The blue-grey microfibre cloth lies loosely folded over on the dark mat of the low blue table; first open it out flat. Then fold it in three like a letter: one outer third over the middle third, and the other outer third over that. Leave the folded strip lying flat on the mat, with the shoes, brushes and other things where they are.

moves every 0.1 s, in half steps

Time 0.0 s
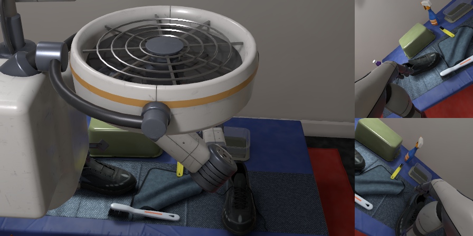C535 R524747544500600500506500600096t515488623i521606624m504606625r487607622l472604602e521676457 L436742528500600500494500400096t515512623i521394624m504394625r487393622l472396602e370703482

Rt500501500i500499500m500499500r500499500l500499500 Lt500499500i500501500m500501500r500501500l500501500
R500484513t500512501i500488501m500488500r500488500l500491505 L511486518503506500500t500489501i500512501m500512500r500512500l500509505
R502460534t500512501i500486501l500492504 L531464548507514498500t500488501i500514501r500512500l500508504
R504446548500498500500t500514501i500487500m500488500r500489500 L543450567508518496500t500486501i500513500m500512500r500512500
R503442550t500513500i500488500m500488500r500488500l501489503 L545446571508520496500t500487500i500512500m500512500r500512500l501511503
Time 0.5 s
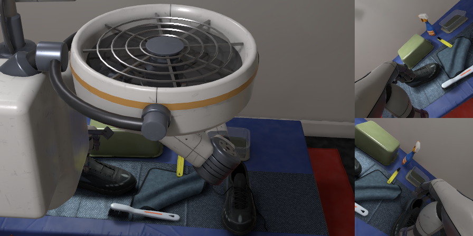C535 R524738552500600500505500600073t515503625i521589625m504592625r488593622l473593608e523675461 L443734539502600505484505401073t515497625i521411625m504408625r488407622l473407608e374703488

R503440550t500513500i500488500m500488500r500488500l500487502 L546444572508520496500t500488500i500512500m500512500r500512500l500513502
R501442548t500512500i500489500m500488500r500489500l500488501 L546446572508520496500t500488500i500511500m500512500r500512500l500512501e531484565
R503444547500498500500t500504500i500495500m500495500r500495500 L543448569508520496500t500496500i500505500m500505500r500505500e527480565
R504444548t500503500i500497500m500495500r500495500l500499499 L543446569509518494500t500497500i500503500m500505500r500505500l500501499e527478560
R505442551t500502500m500496500r500496500l500500499 L546444572509520494500t500497500m500504500l500500499
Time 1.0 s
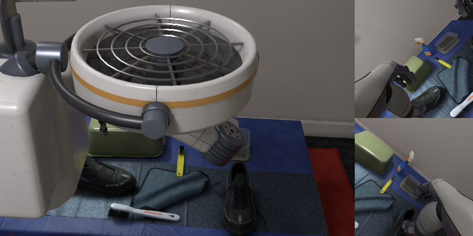C535 R525722566500600499504501600048t515515625i521577625m504579625r488579622l473579609e527672473 L456719559507599511465513407048t515485624i521423625m504422625r488421622l473421609e383699506

R503442550t500503500i500497500m500498500 L543446572509520494500t500501500m500501500r500503500e521462573
R503442547502498501500t501511498i500493499m500497499 L542448571509518494500t500493499i500505499m500502499e511452578
R503440550t500503500i500498500m500498500 L543446572509520494500t500499500i500501500m500501500e507440585
R503442550t500498500i500502500m500499500 L545448571508520496500t500493499i500502500m500503500e503428587
R503442550500498500500 L543448572508520496500t500501500i500498500m500500501e504418582
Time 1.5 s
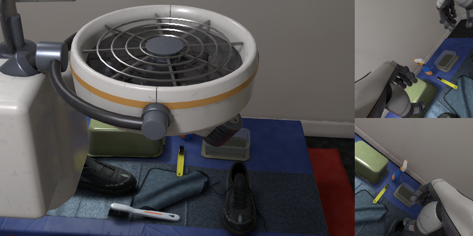C535 R526706579500600500503500600041t515519624i521575625m504575625r488577622l473579609e527670488 L469704579514598517449522417040t515480624i521426625m504425625r488423622l473421609e386684528

R503444550m500501500 L543448572509520494500m500499500e507412570
R503444550 L543446572509518494500m500499500e511408558
R503444550 L542448571509518494500e520408547
R503442550502498501500 L542448571509520494500e528408536
R502446544 L539450569506518495500e539414521
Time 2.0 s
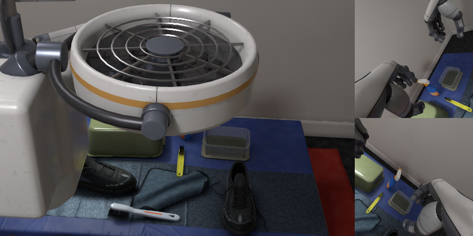C535 R527690593499600500502500600043t515518624i521576625m504576625r488577622l473579609e523664505 L481689599521595521435530430043t515482624i521424625m504424625r488423622l473421609e392658543

R501454538 L533456562506516495500e544426508
R502460534 L529462554508514496500e552440497
R502474524 L518474536
R501490508
L500502503501500498500
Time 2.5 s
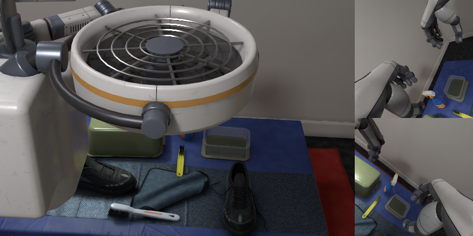C535 R527683599500600500502500600043t515518624i521576625m504576625r488577622l473579609e520659514 L487682608525594523430534437043t515482624i521424625m504424625r488423622l473421609e402645543

hold
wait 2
L500500500
R500502500 L500502500
R500506500 L500506500
R500512500e499512502 L500512500e500512500
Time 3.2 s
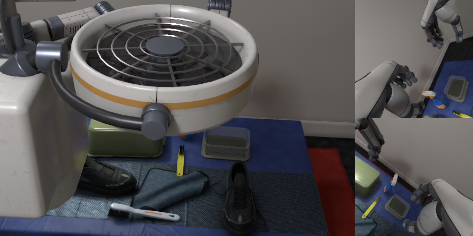C535 R527683599500600500502500600043t515518624i521576625m504576625r488577622l473579609e520659513 L487683608525594523430534437043t515482624i521424625m504424625r488423622l473421609e402646543

R500518500e499520502 L500518500e500520500
R500524500e500526503 L500524500e500526500
R500530500e502530501 L501530498e500530500
R500536500e500536500 L500536500e500536500
R500540500e500538500 L500540500e500538500
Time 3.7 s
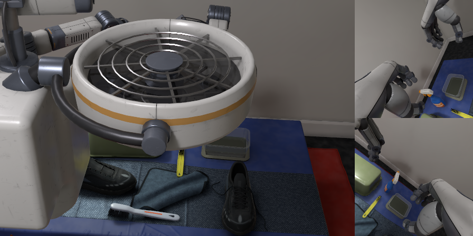C535 R527691599500600500502500600043t515518624i521576625m504576625r488577622l473579609e520667514 L487690608525594523430534437043t515482624i521424625m504424625r488423622l473421609e402654543

R500548500e500542497 L500548500e501542498
R500546500e501540498 L500546500e501542498
R500542500e500540500 L500542500e500542500
R500536500e500538500 L500538500e500538500
R500538500e500538500 L500538500e500538500
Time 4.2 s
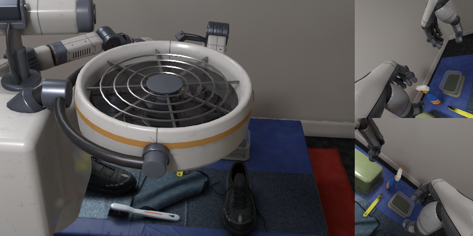C535 R527703599500600500502500600043t515518624i521576625m504576625r488577622l473579609e520678513 L487702608525594523430534437043t515482624i521424625m504424625r488423622l473421609e402665543

R500536500e499536502 L500534500e500536500
R500534500e499534502 L500534500e500534500
R500534500e500534500 L500536500e500534500
R500534500e502534501 L500534500e500534500
R500534500e502536501 L500534500e500536500
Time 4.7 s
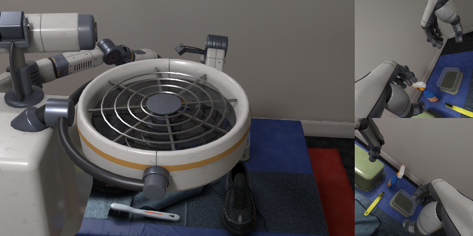C535 R527713599500600500502500600043t515518624i521576625m504576625r488577622l473579609e520688513 L487712608525594523430534437043t515482624i521424625m504424625r488423622l473421609e402675543

R500540500e500540500 L500538500e500540500
R500540500e500540500 L499540502e500540500
R500538500e500538500 L500540500e500538500
R500538500e500538500 L500538500e500538500
R500538500e500538500 L500538500e500538500
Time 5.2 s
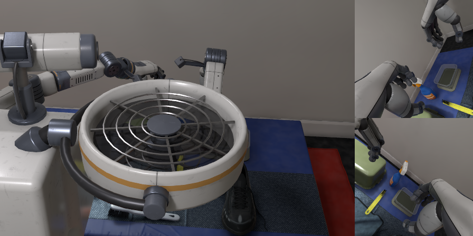C535 R527722599500600500502500600043t515518624i521576625m504576625r488577622l473579609e520699513 L487722608525594523430534437043t515482624i521424625m504424625r488423622l473421609e402685543

R500538500e500538500 L500538500e500538500
R500538500e500538500 L500538500e500538500
R500538500e500538500 L500538500e500538500
R500538500e500538500 L500538500e500538500
R500538500e500538500 L500538500e500538500
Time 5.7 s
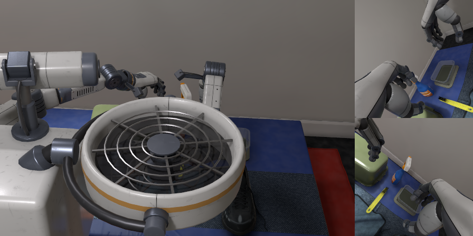C535 R527734599500600500502500600043t515518624i521576625m504576625r488577622l473579609e520710513 L487733608525594523430534437043t515482624i521424625m504424625r488423622l473421609e402696543

R500538500e500538500 L500538500e500538500
R500538500e500538500 L500538500e500538500
R500538500e500538500 L500538500e500538500
R500538500e500538500 L500538500e500538500
R500538500e500538500 L500538500e500538500
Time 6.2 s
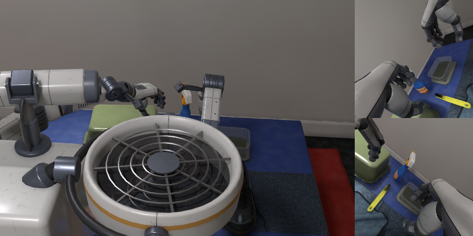C535 R527745599500600500502500600043t515518624i521576625m504576625r488577622l473579609e520720513 L487744608525594523430534437043t515482624i521424625m504424625r488423622l473421609e402707543

R500538500e500538500 L500538500e500538500
R500536500e500538500 L500536500e500538500
R500538500e500538500 L500538500e500538500
R500538500e500538500 L500538500e500538500
R500536500e500536500 L500536500e500536500
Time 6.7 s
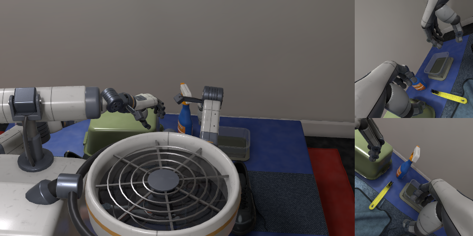C535 R527755599500600500502500600043t515518624i521576625m504576625r488577622l473579609e520731513 L487755608525594523430534437043t515482624i521424625m504424625r488423622l473421609e402717543

R500538500e500538500 L500538500e500536500
R500538500e500538500 L500538500e500538500
R500538500e500538500 L500538500e500538500
R500536500e500536500 L500536500e500538500
R500536500e500536500 L500536500e500536500
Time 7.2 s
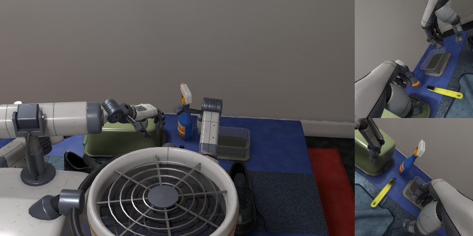C535 R527766599500600500502500600043t515518624i521576625m504576625r488577622l473579609e520741513 L487765608525594523430534437043t515482624i521424625m504424625r488423622l473421609e402728543

R500536500e500536500 L500536500e500536500
R500534500e500536500 L500534500e500536500
R500536500e500538500 L500536500e500536500
R500538500e500538500 L500540500e500538500
R500538500e500538500 L500538500e500538500
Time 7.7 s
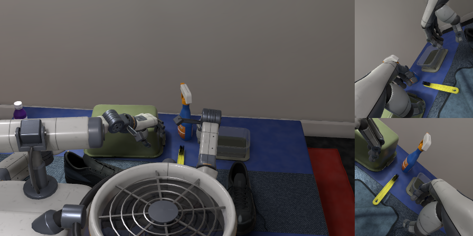C535 R527776599500600500502500600043t515518624i521576625m504576625r488577622l473579609e520751513 L487775608525594523430534437043t515482624i521424625m504424625r488423622l473421609e402738543

R500534500e500536503 L500532500e499536502
R500526500e500534503 L500526500e499532502
R500520500e500526503 L500522500e499524502
R500512500e500514500 L500512500e500514500
R500508500 L500506500
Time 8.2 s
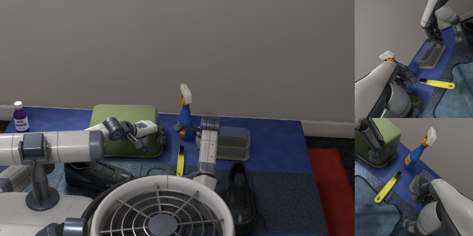C535 R527782599500600500502500600043t515518624i521576625m504576625r488577622l473579609e520759514 L487781608525594523430534437043t515482624i521424625m504424625r488423622l473421609e402745543

R500504500
hold
hold
hold
R500506500e500506500 L500506500e500506500
R500520500e500520500 L500520500e500520500
